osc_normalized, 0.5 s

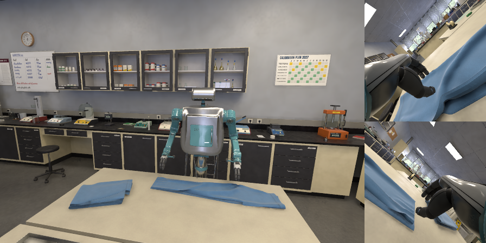R 198 -332 93, 64 0 -76, 76 0 64, 32, tips 15 23 124, 21 70 125, 4 70 125. L 257 300 93, 43 0 -90, -90 0 -43, 38, tips 15 -20 124, 21 -73 125, 4 -73 125. Base. Camera 1576 92 778, -97 -18 -18, -18 98 1

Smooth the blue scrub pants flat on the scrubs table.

[0.000, 0.000, 0.000, 0.000, 0.000, 0.000, 0.34, 0.000, 0.000, 0.000, 0.000, 0.000, 0.000, 0.000, 0.000, 0.000, 0.354, -0.045, -0.024, 0.005, 0.198, 0.000, 0.19, 0.000, 0.000, 0.000, 0.000, 0.000, 0.000, 0.000, 0.000, 0.000, 0.000, 0.000, 0.000]
